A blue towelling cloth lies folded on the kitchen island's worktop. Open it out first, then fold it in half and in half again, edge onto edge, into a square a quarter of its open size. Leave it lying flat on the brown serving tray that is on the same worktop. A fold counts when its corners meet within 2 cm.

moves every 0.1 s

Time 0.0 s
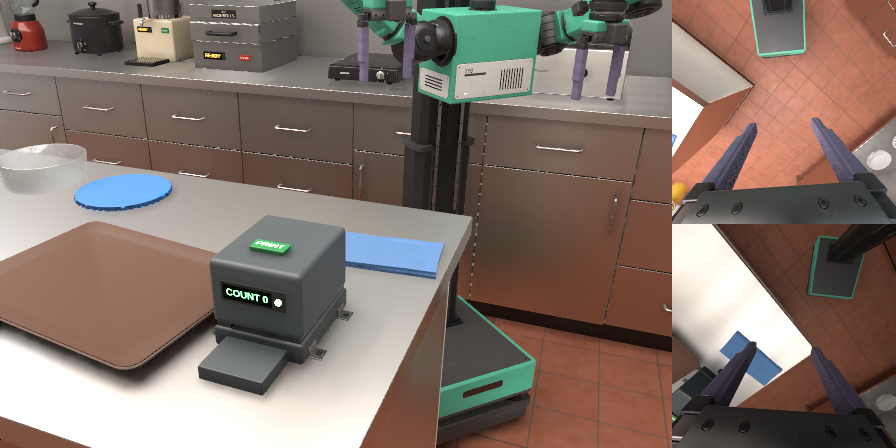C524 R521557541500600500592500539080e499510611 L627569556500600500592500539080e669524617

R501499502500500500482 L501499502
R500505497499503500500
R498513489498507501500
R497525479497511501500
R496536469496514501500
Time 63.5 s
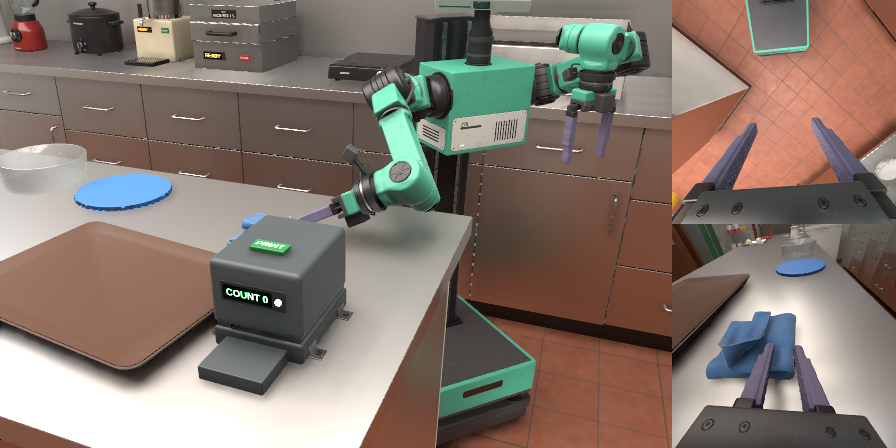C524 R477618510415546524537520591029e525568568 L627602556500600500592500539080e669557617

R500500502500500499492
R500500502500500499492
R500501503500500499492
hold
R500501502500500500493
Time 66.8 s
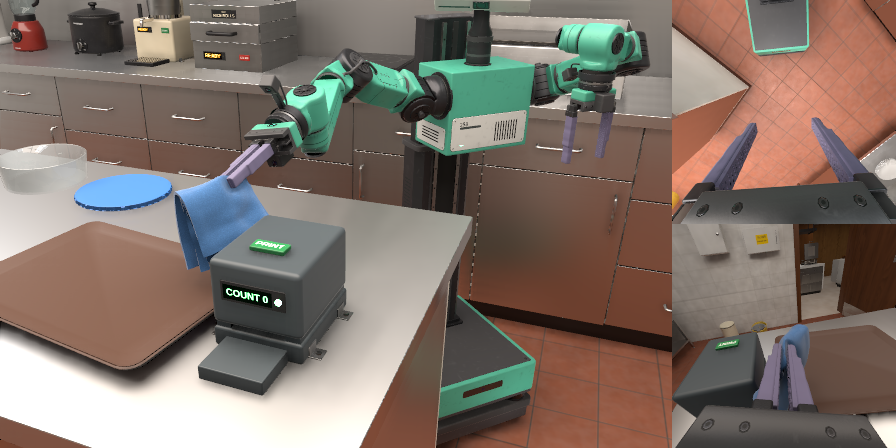C524 R457578459454527416417520552008e504562582 L627602556500600500592500539080e669557617

R501496493
hold
hold
hold
R501499503499499500500
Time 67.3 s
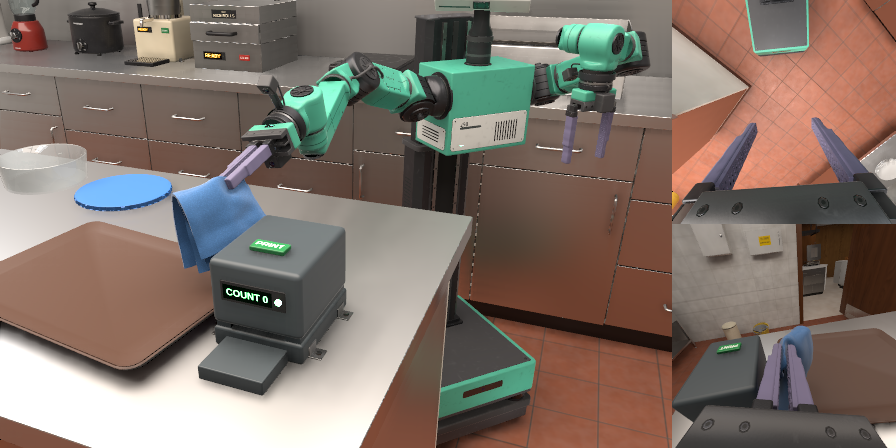C524 R457578457454526415417520552008e507563580 L627602556500600500592500539080e669557617

R501499502
hold
hold
hold
hold
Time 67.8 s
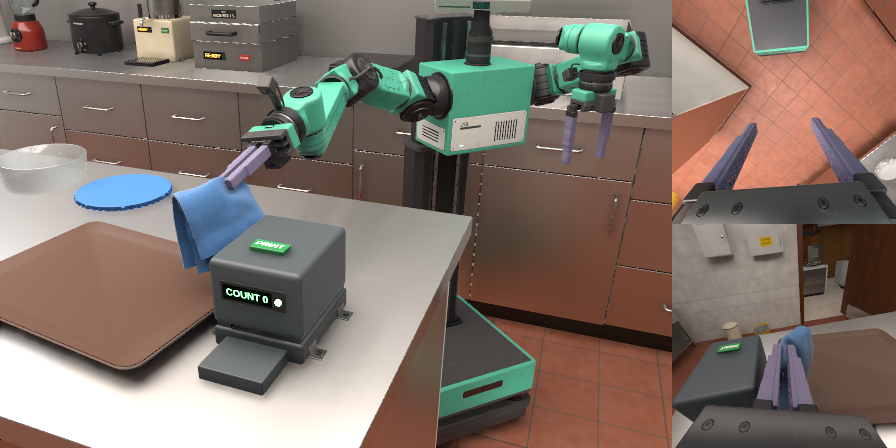C524 R457578457454526415416521551008e507563580 L627602556500600500592500539080e669557617

hold
hold
hold
hold
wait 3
R497506504
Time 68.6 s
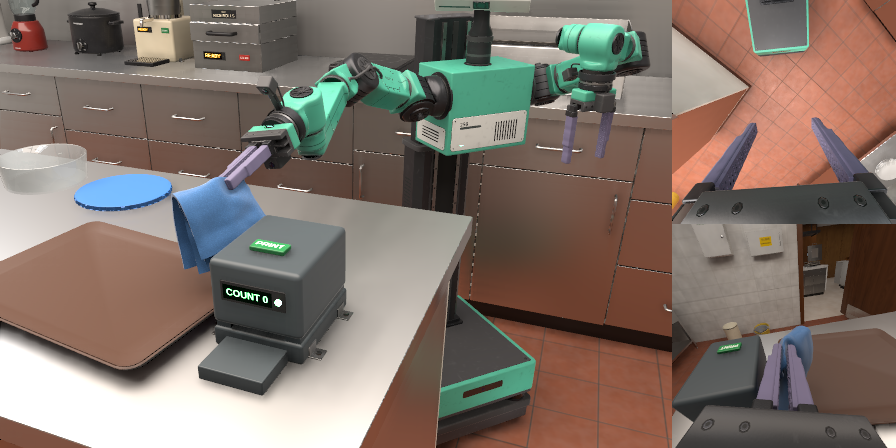C524 R457578457454526415416521551008e507563580 L627602556500600500592500539080e669557617

R492514506499499500500
R485516509499499500500
R479514513500500500500
R477511515500501500500
R476510516500501500500
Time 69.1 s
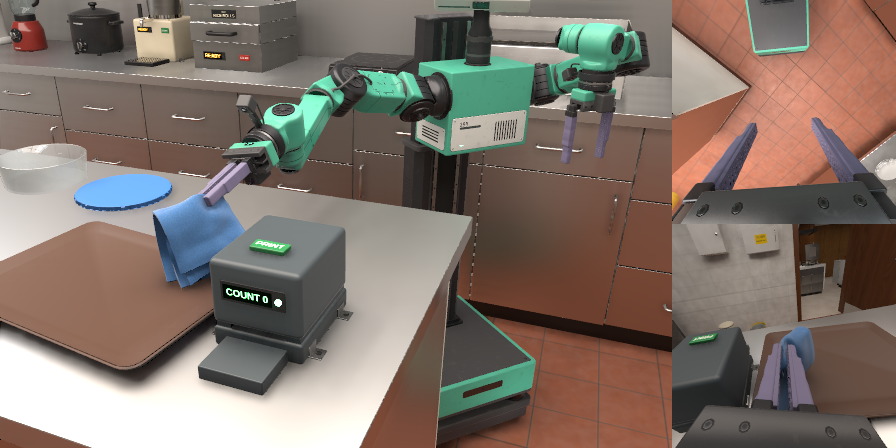C524 R446587462454526415417521552008e501570583 L627602556500600500592500539080e669557617

R476509517500501500500
R477510517500502500500
R477512516
R478512516500501500500
R479513517500501500500
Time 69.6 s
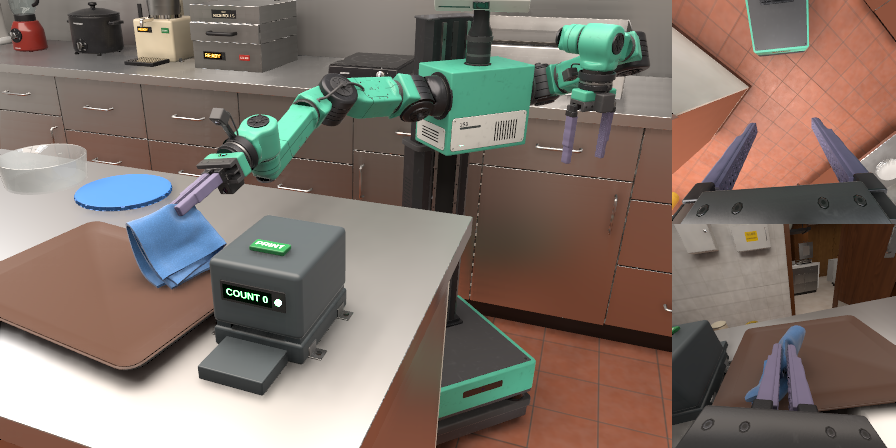C524 R433594470451526417419521554008e496576587 L627602556500600500592500539080e669557617

R479514518500502500500
R480515518
R483516518500501500500
R485514517500501500500
R488510514500501500500
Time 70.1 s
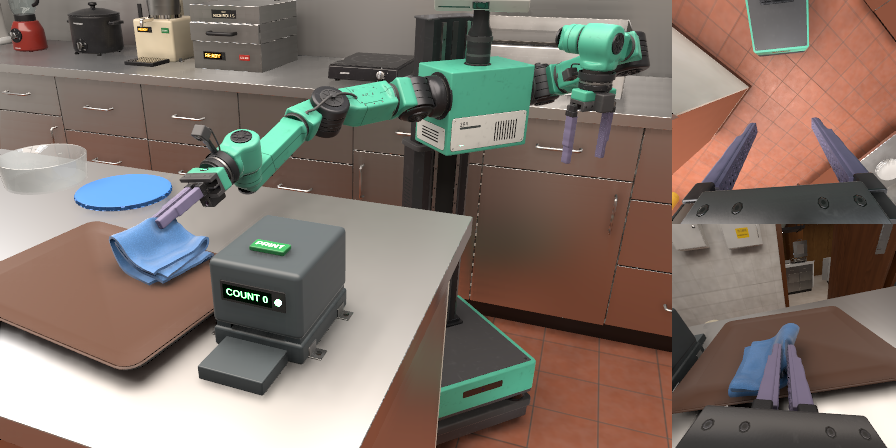C524 R422603479449527418420521557008e493583590 L627602556500600500592500539080e669557617

R493504509
R499500504
hold
hold
hold
L500500502
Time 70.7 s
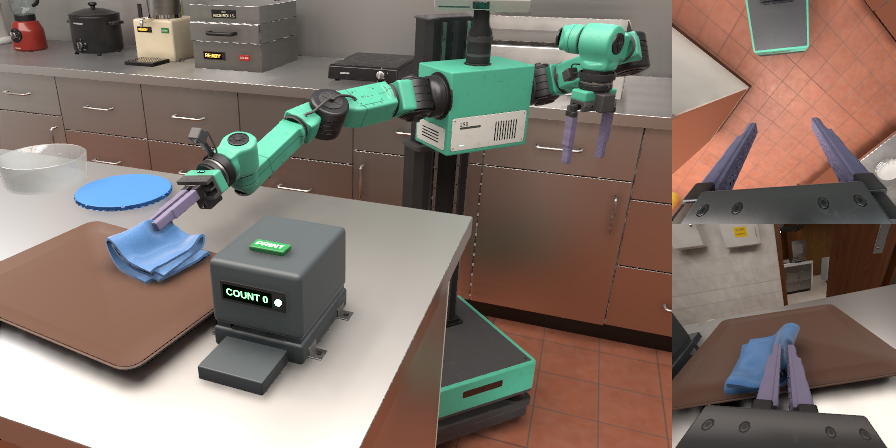C524 R421604480449527418421521557008e492585591 L627602556500600500592500539080e669557617

R502503502e500505500 L500504502e499505499
R501510503e500512500 L501511501e499512499
R501514502e500516499 L501516501e499517499
R501513501e501515499 L500514501e498516499
R502507502 L500507501e498509500
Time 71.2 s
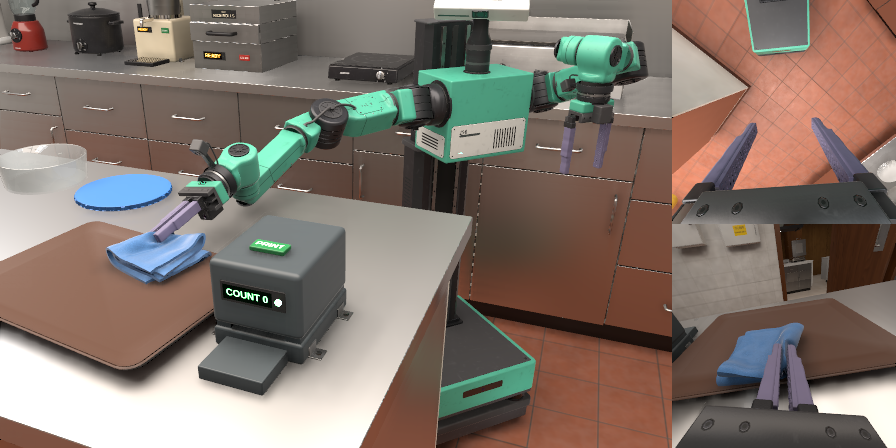C524 R421610480449527418421521557008e492591591 L627608556500600500592500539080e669563617

hold
R501499502
hold
hold
R504494500
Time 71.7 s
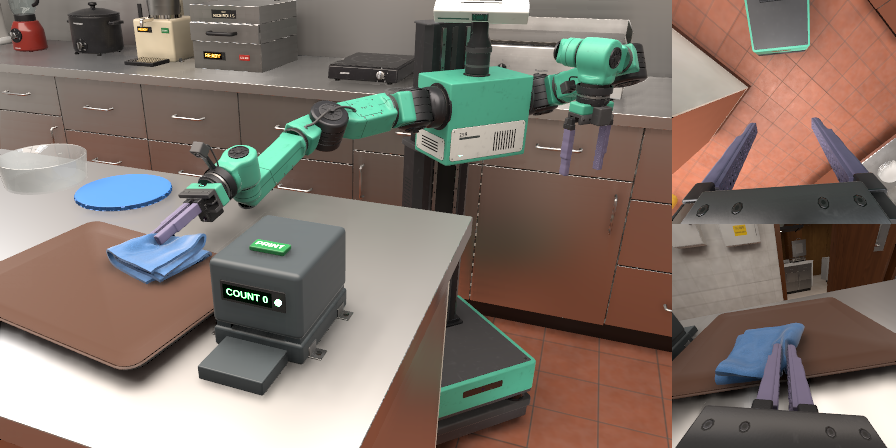C524 R421611480449527418421522557008e492592591 L627608556500600500592500539080e668563617

R506488499
R508481498e499488502 Le499501499
R512473497 L501500502
R516463496
R522454495
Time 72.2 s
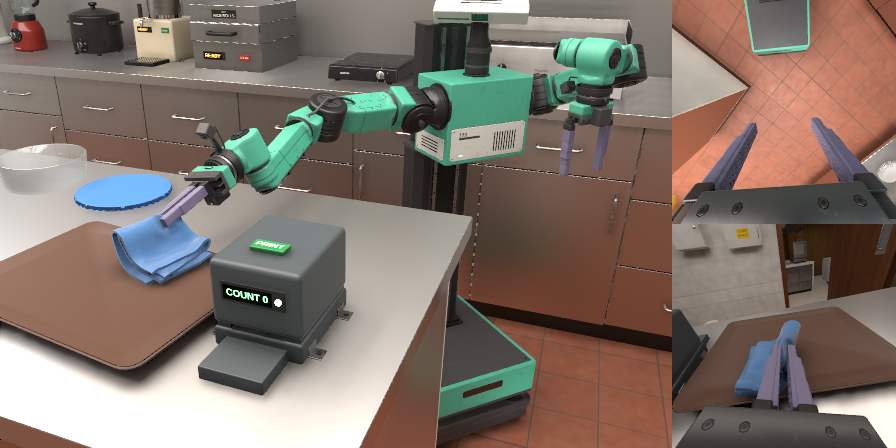C524 R425602477449527418420521557008e492586592 L627609556500600500592500539080e669564617

R524454498
R523465505
R522474511
R524477512e498537498
R529481515500499500500e508549490 L500499501
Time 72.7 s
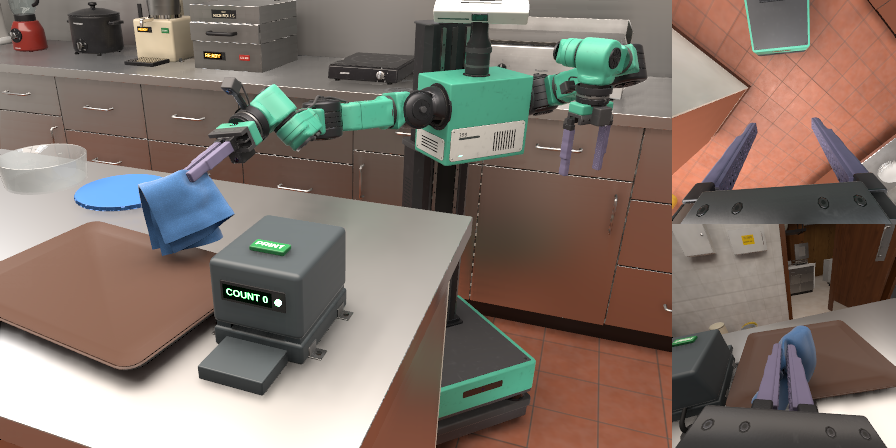C524 R439581478449527418420521557008e491591594 L627608556500600500592500539080e669564617

R529488523e512551491
R527491527
R535495526500500500500
R547496523500499500500 L500499502
R555497520500498500500
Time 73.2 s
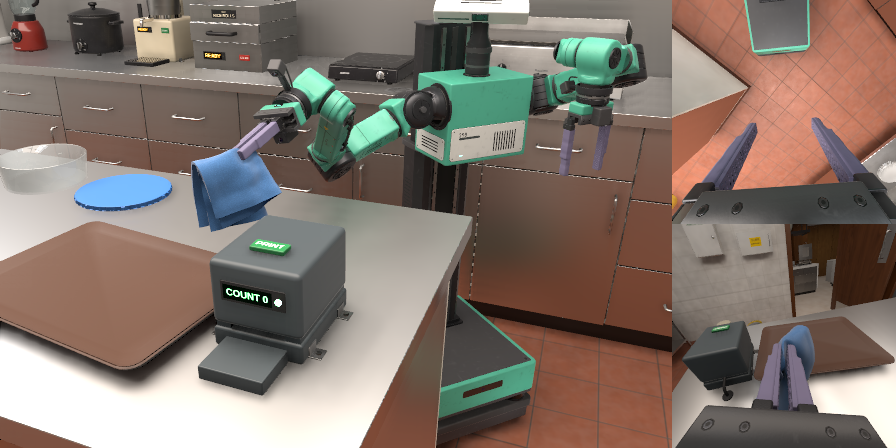C524 R460577490451527417419521555008e496612592 L627608556500600500592500539080e669564617

R558499517501497499500e508514499
R559499515501497499500e507510497
R559499514501496499500e504504497
R560500512501495499500
R560500509501495499500
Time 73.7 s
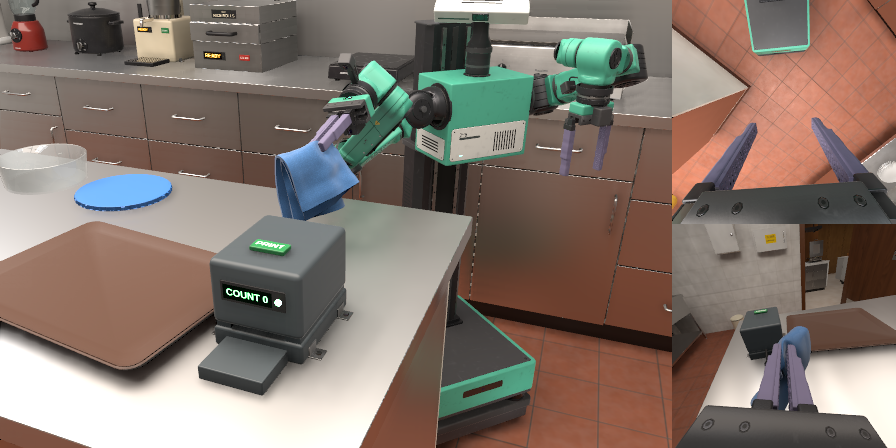C524 R493576498457528414416521550008e499616591 L627608556500600500592500539080e669564617

R561500503501495499500
R562501497501495500500e499475487
R560502493500495499500e507478481
R559503491500495499500e522492473
R560503490500495499500
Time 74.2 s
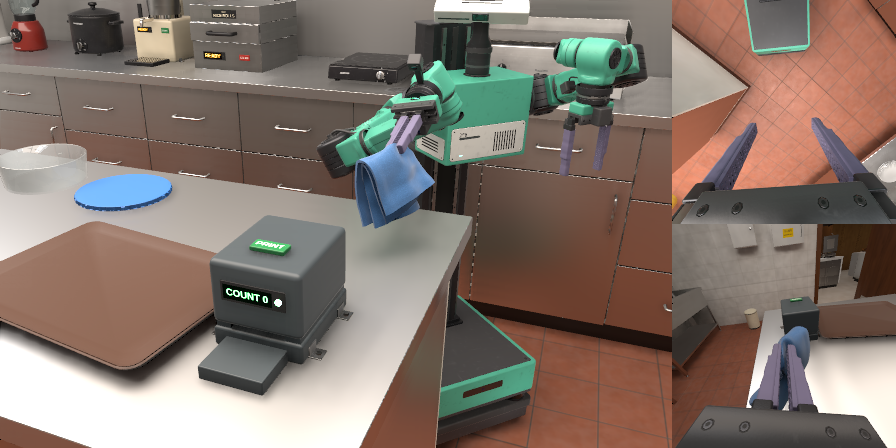C524 R525577496463530412413520544008e502607582 L627608556500600500592500539080e668564617

R562502490500495499500
R561503490500495500500
R558505491499496500500
R549509492499497500500
R538514492
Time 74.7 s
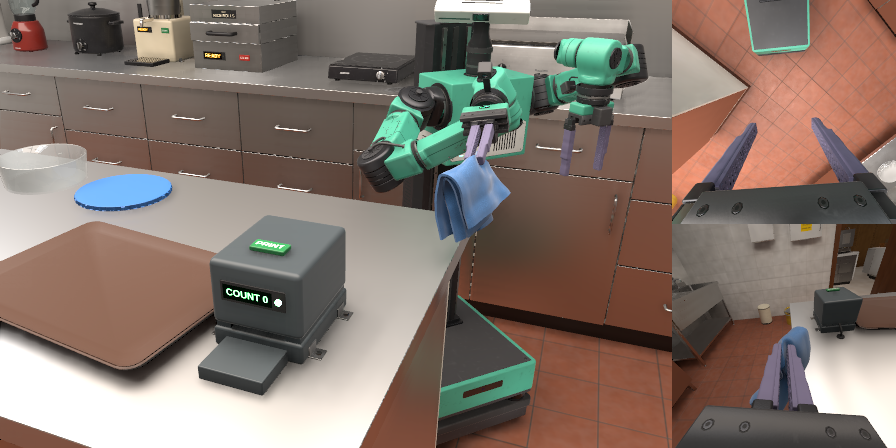C524 R557581490468531410410520539008e525609568 L628608556500600500592500539080e668564617

R525515494499498500500
R515512496
R508507498
hold
R501500501500499500500
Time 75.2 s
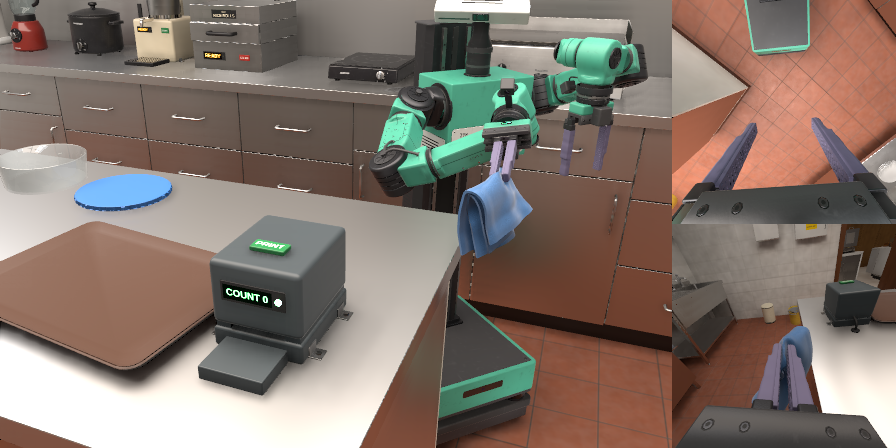C524 R565587487469530410410520538008e529611567 L627608556500600500592500539080e669564617

hold
hold
hold
hold
hold
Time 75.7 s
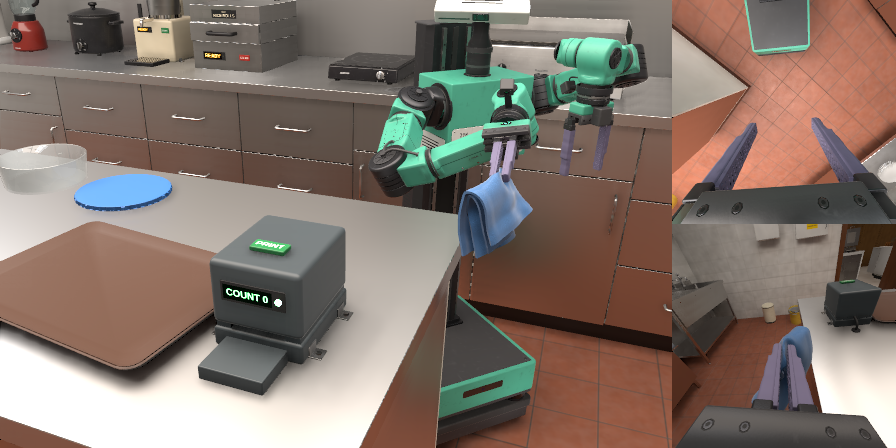C524 R565587487470530410409521537008e529611568 L627608556500600500592500539080e669564617

hold
hold
hold
hold
hold
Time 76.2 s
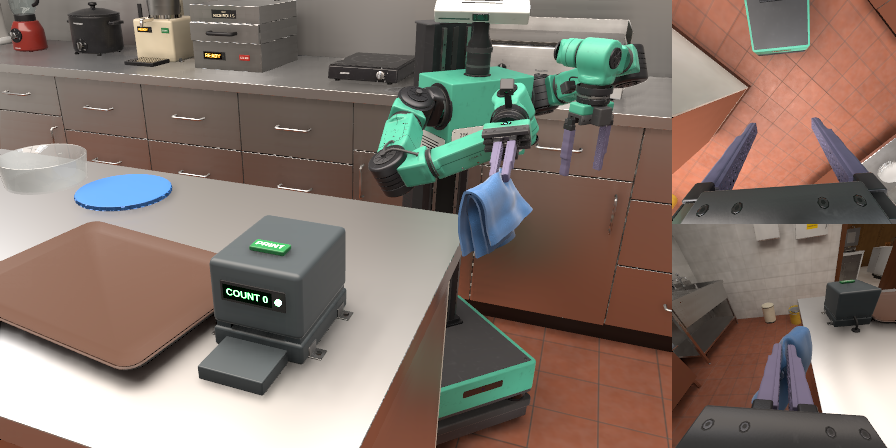C524 R565587487470530410409521537008e529611568 L627608556500600500592500539080e668564617

hold
hold
hold
hold
hold
R500507501
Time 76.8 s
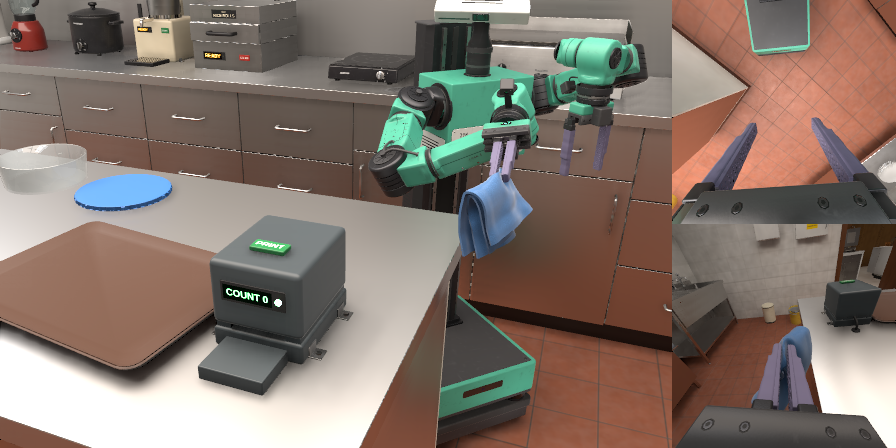C524 R565587487470530410409521537008e529611568 L627608556500600500592500539080e668564617

R501516501
R501524501
R500530500
R500532500
R500531501
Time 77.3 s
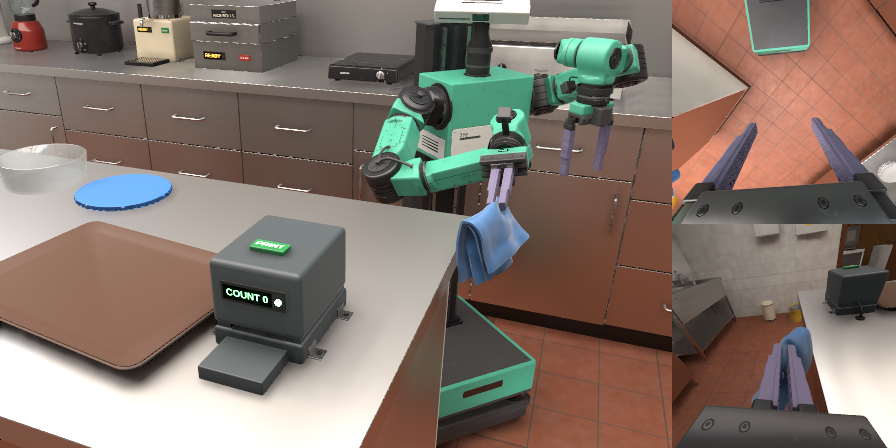C524 R565601487470530410409521537008e525616571 L627608556500600500592500539080e669564617

R495529504
R488525507
R479515510
R472506512
R469501513
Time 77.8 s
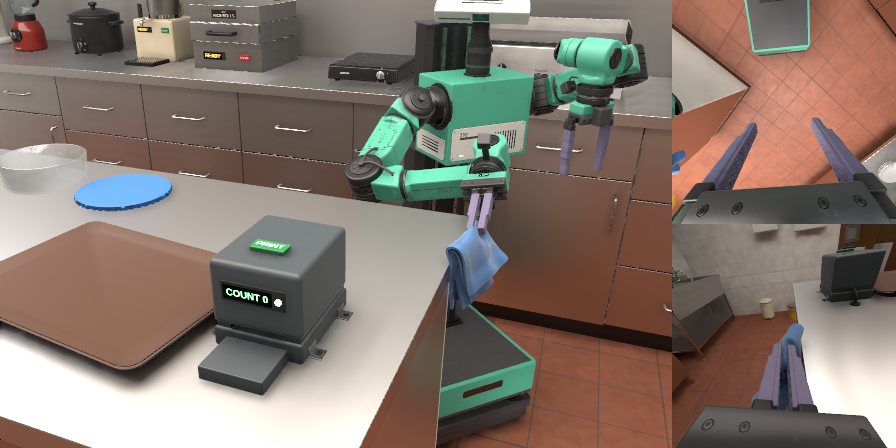C524 R556612490470530409409521537008e514619578 L627608556500600500592500539080e669564617

R469500513501500500500
R469500513
R469500513502500499500
R468500514503500499500
R470500515503500499500
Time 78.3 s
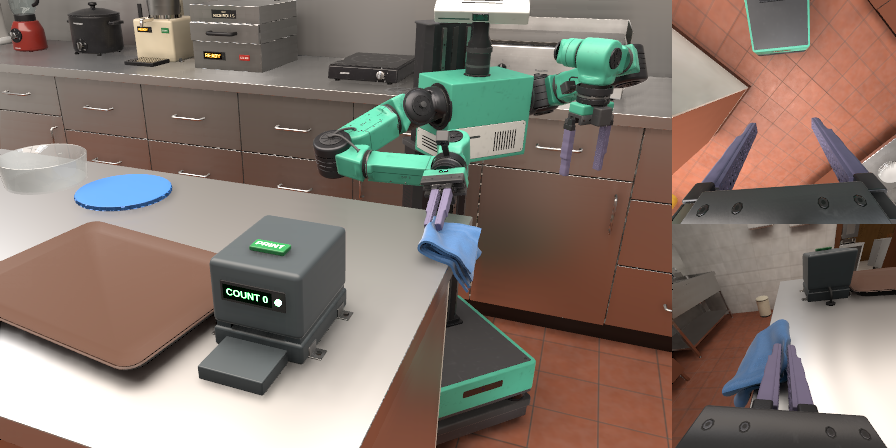C524 R539613497471533410409521537008e495605590 L627608556500600500592500539080e668564617

R475500515503499499500e478419526
R477501515503498499500e491421528
R474501515503499499500e500437530
R471502516504500499500
R469503516504500499500
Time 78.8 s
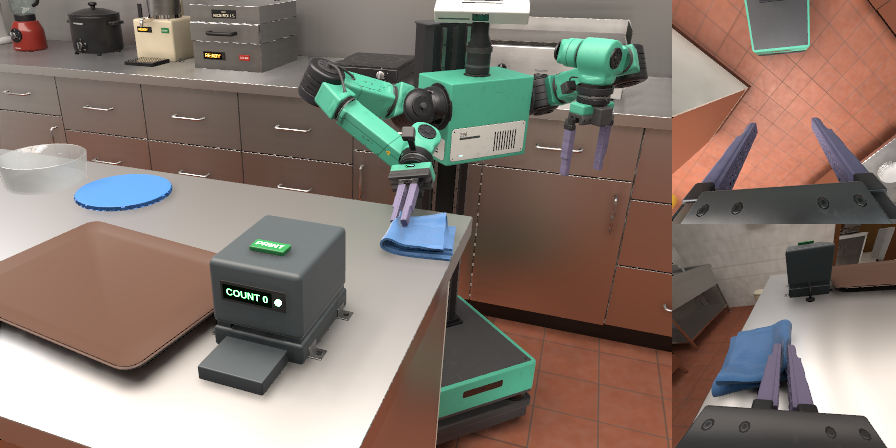C524 R525615505473538411409521536008e490568607 L628608556500600500592500539080e668564617

R469503516503500499500
R474503514502500499500
R481503510
R489502506
R496501503
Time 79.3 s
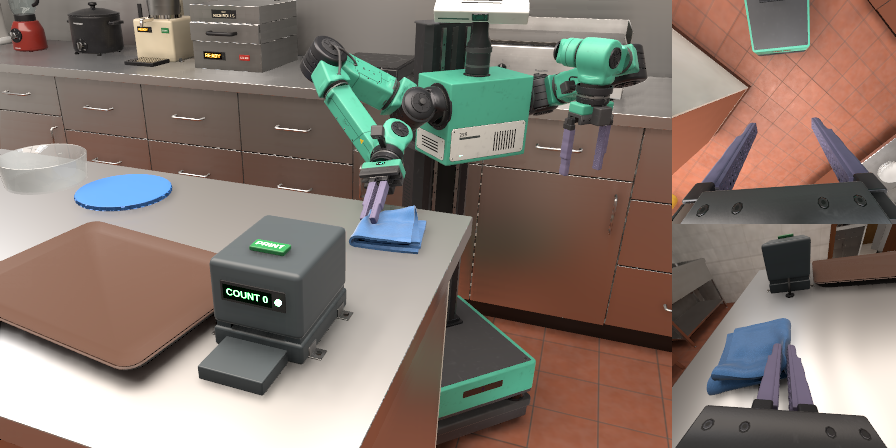C524 R512616511474541413410522537008e491560619 L627608556500600500592500539080e668564617

hold
hold
R500497501501499500530
R500496501
R501496501500500501500
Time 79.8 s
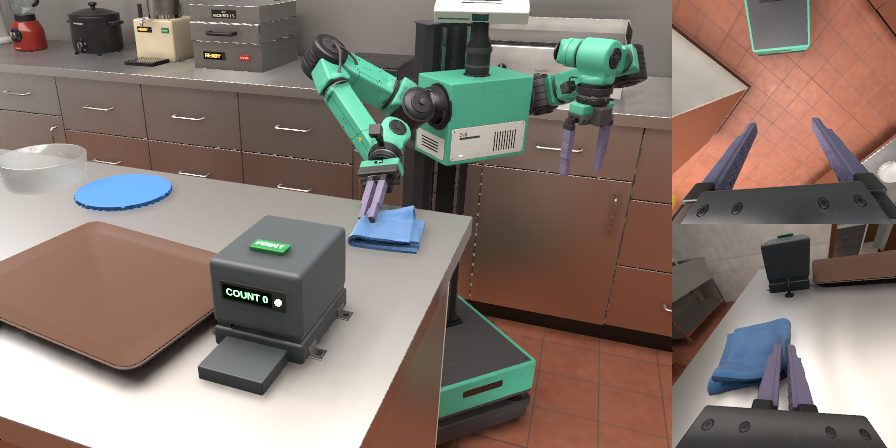C524 R512616511475542413409522537008e491559620 L627608556500600500592500539080e668564617

R501495501
R501494502
R501492503499501500500
R501491503497507497500
R502490502495514494500
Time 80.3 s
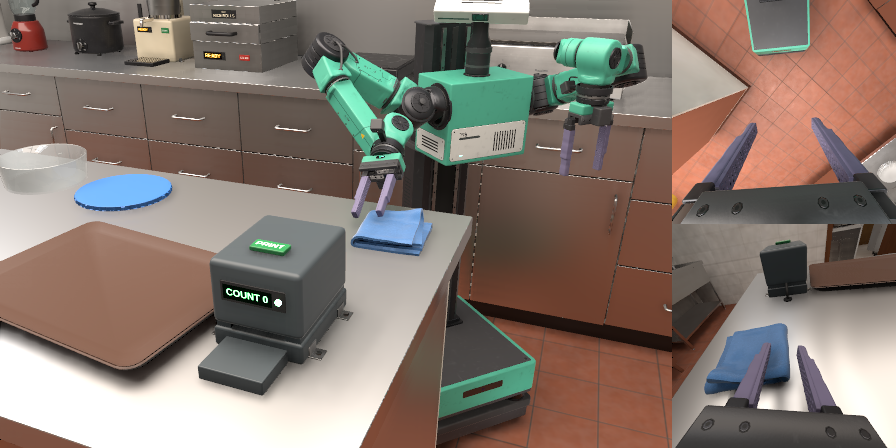C524 R512613512471540413412523540038e492559620 L627608556500600500592500539080e668564617

R502488501493522491500
R503487501491526488500
R502491501493522490500
R501493501496515493500
R502494501497512494500
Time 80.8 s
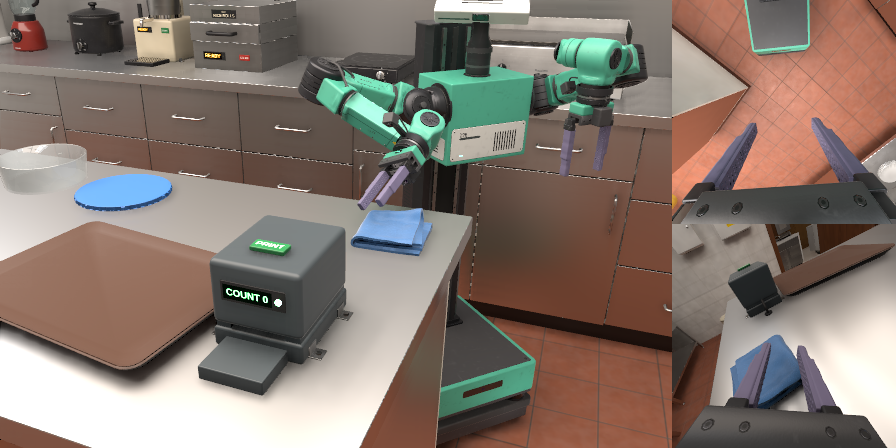C524 R513608512447538424438543566038e489570604 L627609556500600500592500539080e668564617

R503493500497511494500
R502494499497511494500e503551474
R498495500497512494512e508575474
R498498501498510494500
R504497501498507496500
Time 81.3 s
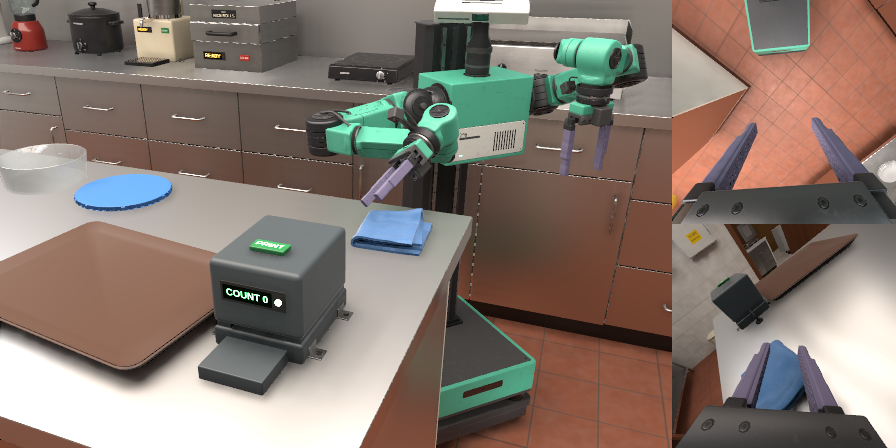C524 R513606511438543435459552575050e493599591 L627608556500600500592500539080e668564617

R505496500498505497500e514519486
R505496499499504497500e508498489
R503496500499505497500e503485492
R502497500499505496500e501480494
R501498499499505496500e500478495
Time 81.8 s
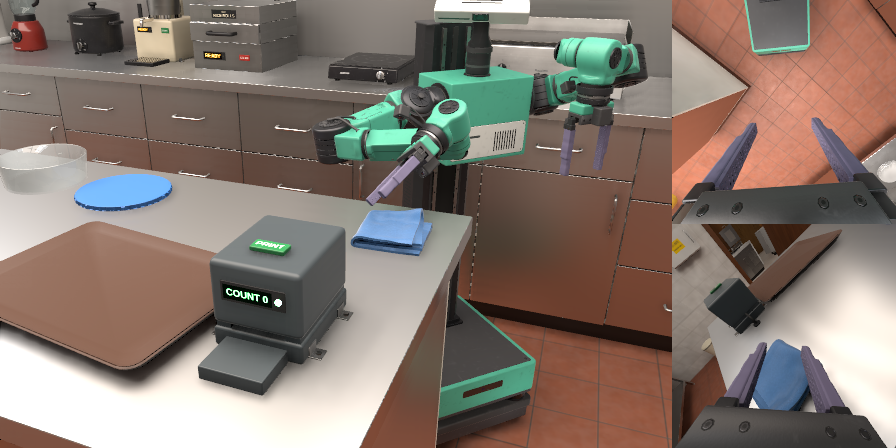C524 R515605510434546441470556577050e497598586 L627608556500600500592500539080e669564617

R500498500499505496500e501481495
R501497500499505496500e502483496 Le499500499
R502498500499505496500e503483496 Le499501499
R502497500499505496500e504484496 Le499501499
R502497500500505496500e505485496
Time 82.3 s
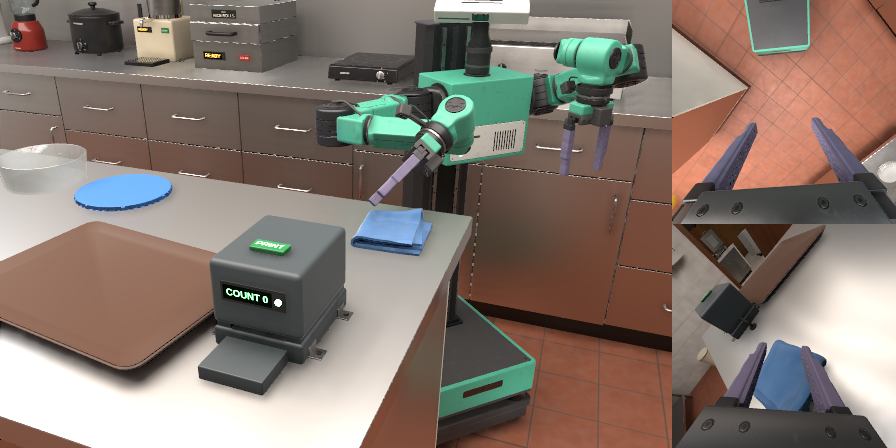C524 R516604509432550447482559579050e498588584 L627608556500600500592500539080e668564617

R501497500500506496500
R502497500499506495500e507487495
R505498497499515486500e514478490
R509497493499527475500e524474483
R511499492501531468500e527479482
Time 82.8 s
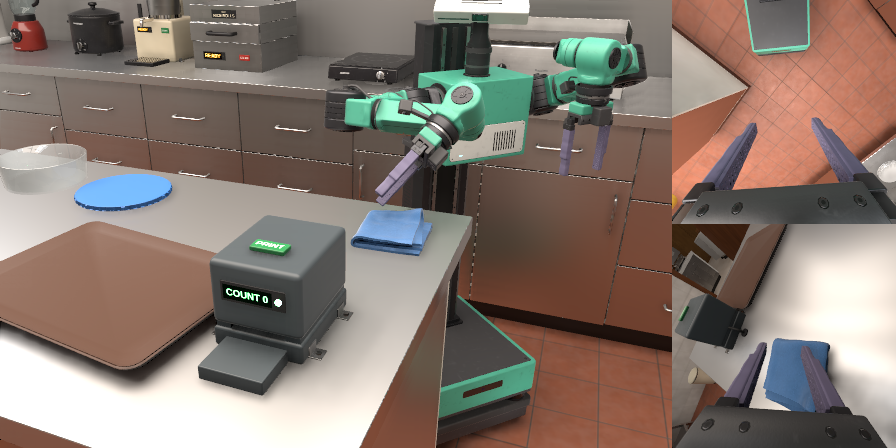C524 R517604508432562461510561579050e505578579 L627608556500600500592500539080e668564617

R511502493502529466500e522486487
R509504495503525466500e517490491
R508504497504521466500
R507503498505518468500
R506503498505514472500
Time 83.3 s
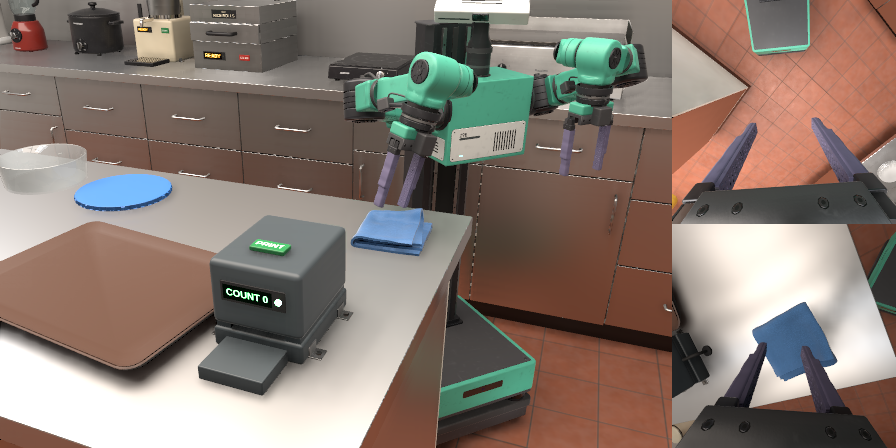C524 R522606504478597495579521557050e513573574 L627608556500600500592500539080e668564617

R504503498503510479500
R503501499502506487500
R502500501501502494500
hold
hold
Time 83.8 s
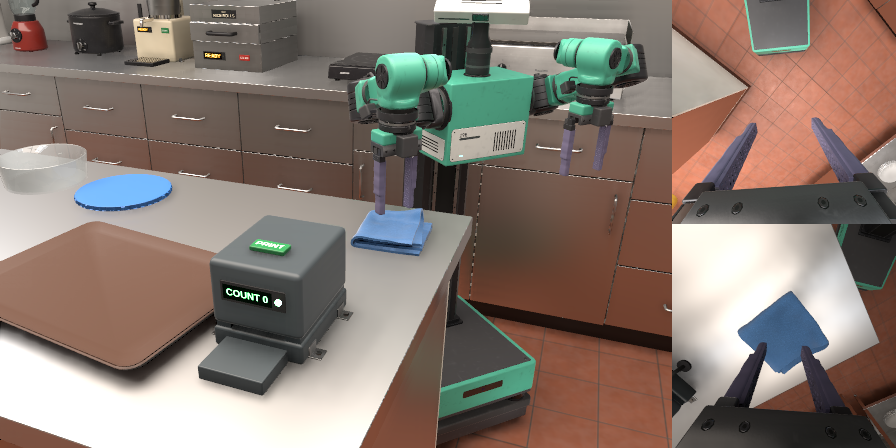C524 R524607503500600500587500549050e515573573 L627608556500600500592500539080e669564617

hold
R500506501
R500514501
R500520501
R501521501
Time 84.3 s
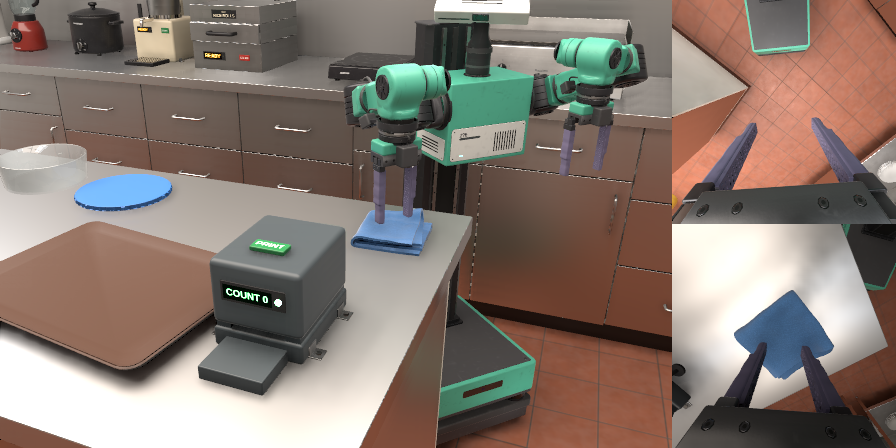C524 R523613502500600500587500549050e513576573 L627608556500600500592500539080e669564617

R501517501
R500512502500499500500
R498506503500492500500
R496502503500484500500
R494502504500478500500
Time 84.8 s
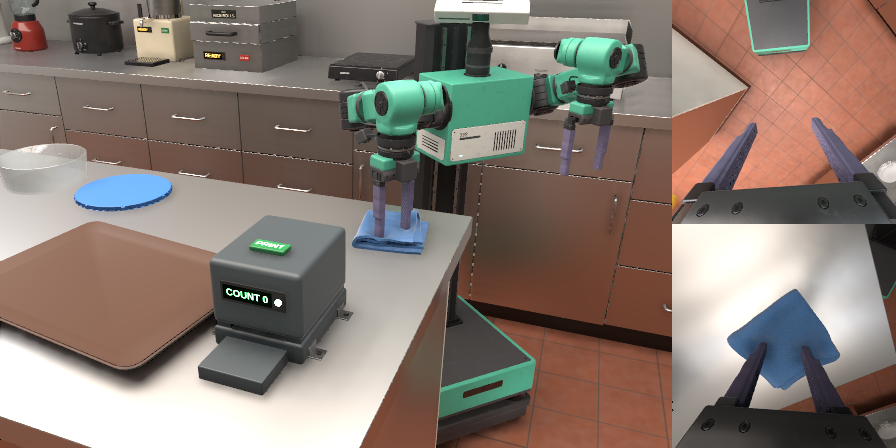C524 R523618503500600499580500560050e510578574 L628608556500600500592500539080e669564617

R492502506500474500500e493499505
R490501507500471500500
R490501507500469500500
R490502507500466500500
R489502507500464501500
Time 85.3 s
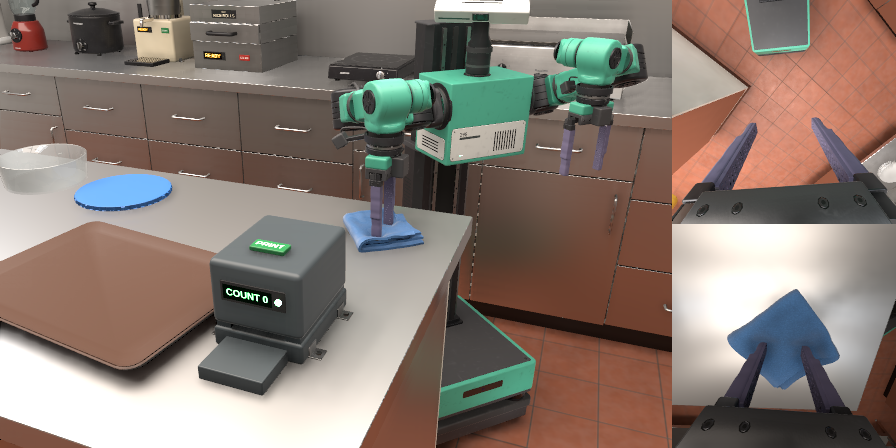C524 R518618506501600499536501593050e506579577 L627608556500600500592500539080e668564617

R490501507500463501500
R490502507501462500500
R489502507501462500500
R489501507500462501500
R490501507500462501500
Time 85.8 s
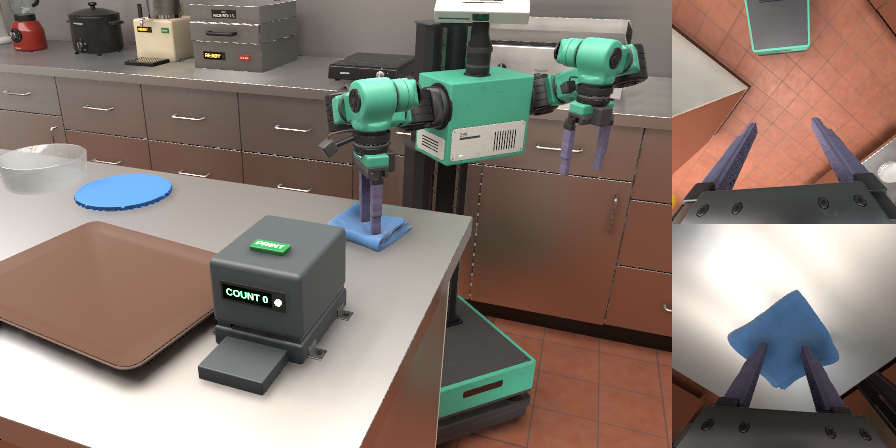C524 R513618509501600499467501594050e503581580 L627608556500600500592500539080e668564617

R490502507500464500500e494500506
R490502507500465500500
R490501507500467500500
R490502507500470501500
R491502506500472501500
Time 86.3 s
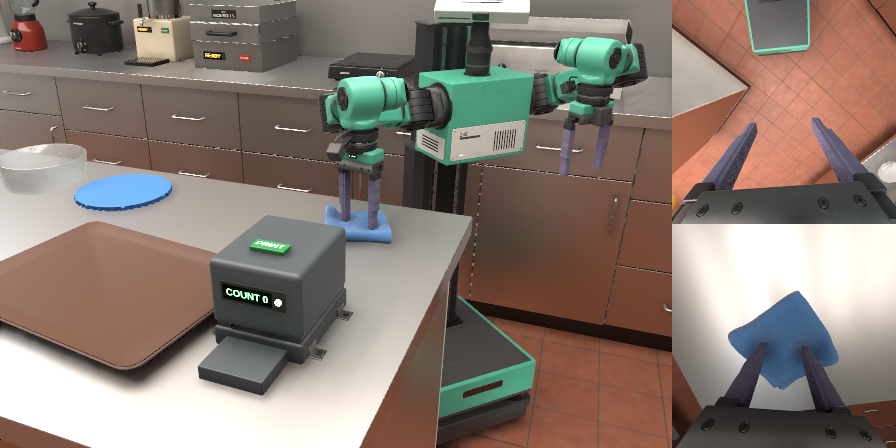C524 R508618512501600499417501556050e500582583 L627608556500600500592500539080e669564617

R492501505501476500500
R494501505501480500500
R497497503500488500500
R499491502500496501500
R499484501499502505500
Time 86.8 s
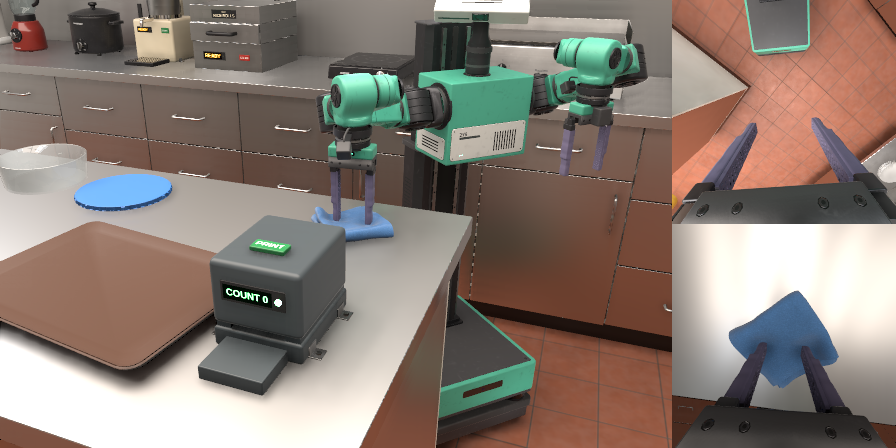C524 R505616513500600500405500530050e499582583 L627608556500600500592500539080e669564617

R501479501497507510500
R505477500492513519500
R508478498487519527491e505491497
R515486494482522531500e510491492
R520495491478523533500e516489488
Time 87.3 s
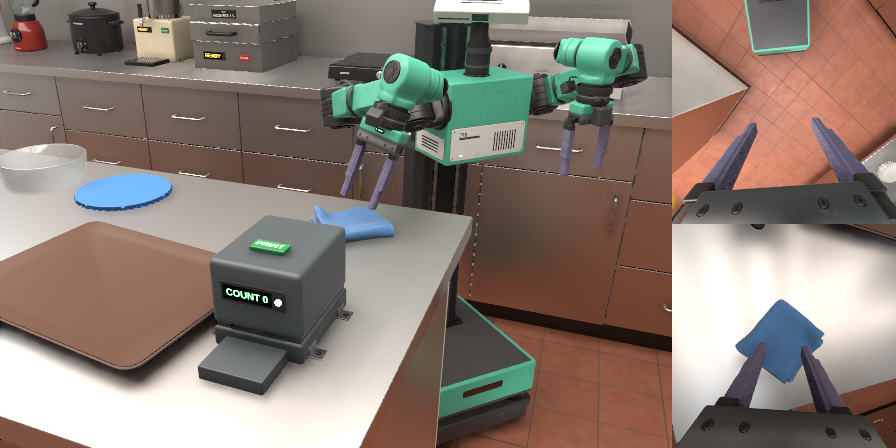C524 R509606511460591487422474557048e501579581 L627608556500600500592500539080e669564617

R520500490474521532500e520487486
R518500491472517529500e524486485
R514501494475512523500e523487487
R509500497480507517500e521487490
R504499499489504509500
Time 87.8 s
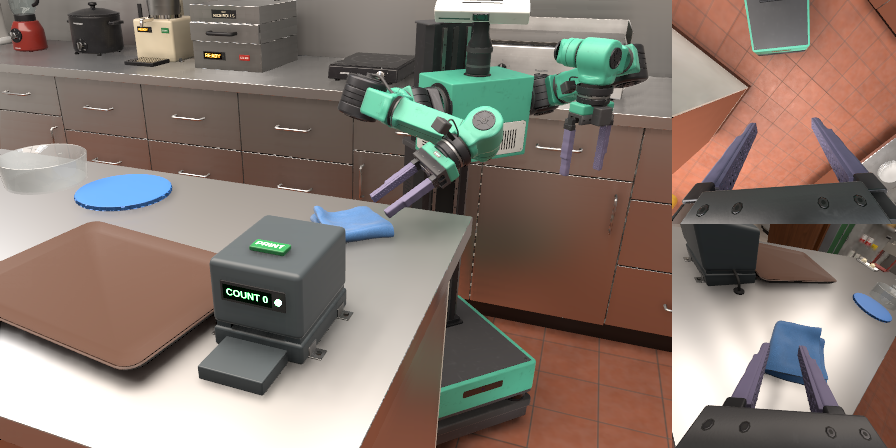C524 R517607506418549472457478588041e513571575 L627608556500600500592500539080e668563617

R502498501496501503500
hold
hold
R495504498501502499500
R491510495501503499500
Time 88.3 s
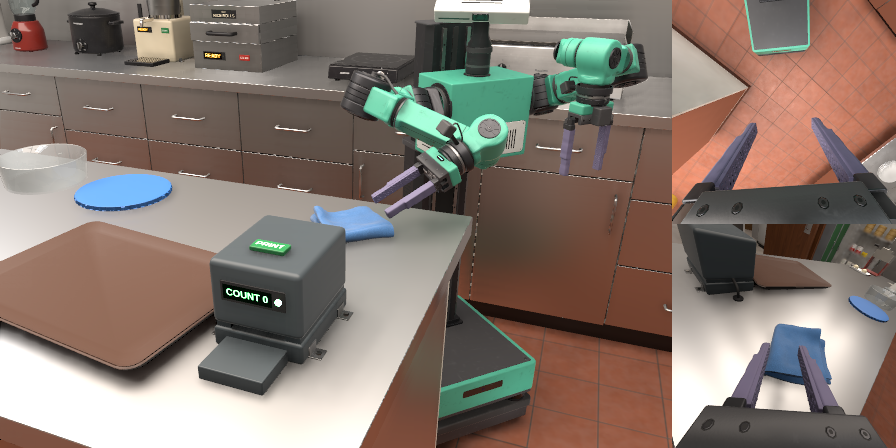C524 R517608506416546472459480589041e514571574 L627608556500600500592500539080e668564617

R491517495500504500500
R493521497500504500500
R496519499
R499514501
R501507502
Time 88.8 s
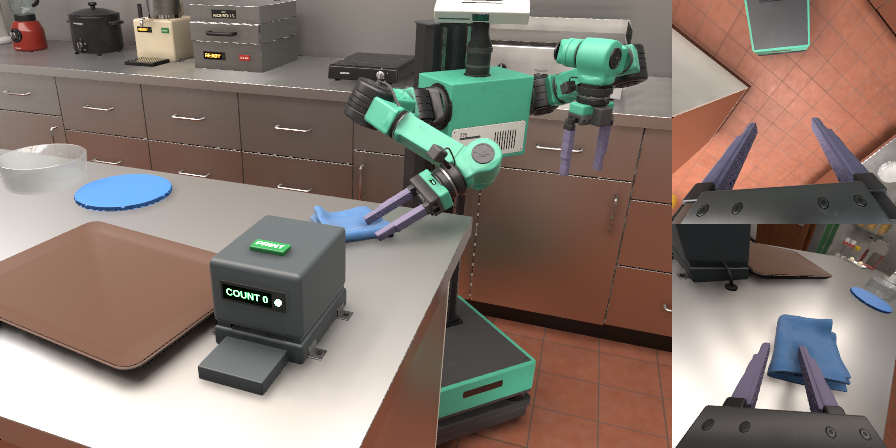C524 R513617504415547477464479591041e515575572 L627608556500600500592500539080e669564617

hold
hold
R500500501500500500492
hold
hold
